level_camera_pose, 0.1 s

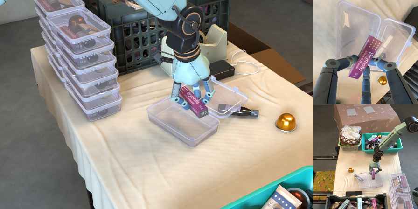R 76 601 852, 17 97 18, 87 -23 43, 24, tips 0 -30 147, 12 9 147, -12 9 148. Camera 692, -2 58 81, 100 4 0
R519650463517597518587477543024t500500500i500500500m500500500

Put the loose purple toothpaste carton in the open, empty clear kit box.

R520652463518596519586475545009t500510497i499494499m501494499
